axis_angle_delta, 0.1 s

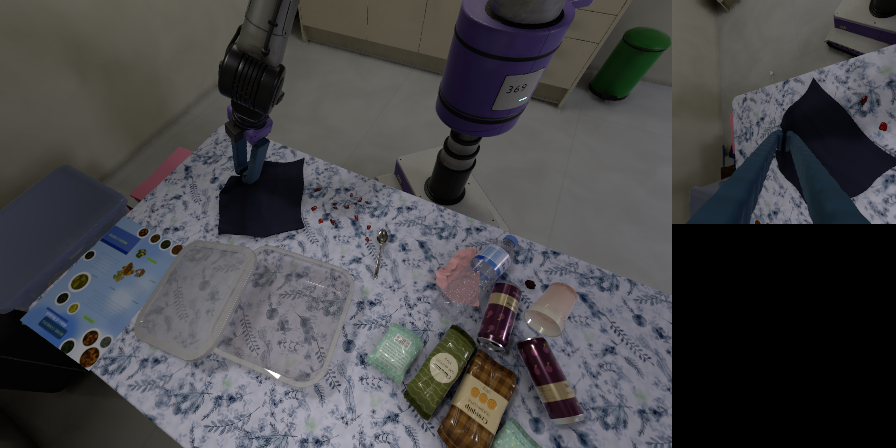R 138 -829 61, -41 -24 -88, 77 44 -47, 3. Camera 794 -712 720, -52 10 -85, 27 96 -5

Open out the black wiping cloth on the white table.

position: 1.2 0.7 -1.5; rotation: -0.57 0.82 0.01 3.3; gripper: 0.1
